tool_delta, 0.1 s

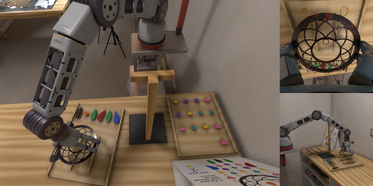R -291 631 154, 0 100 0, -99 0 14, 126, tips 19 -89 137, 18 88 137, -18 89 137, -18 -90 136. Base. Camera 1551, -2 83 56, 100 2 0

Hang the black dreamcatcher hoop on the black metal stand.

R500500500t500510505i500480508m500482508r500521510 B479500500
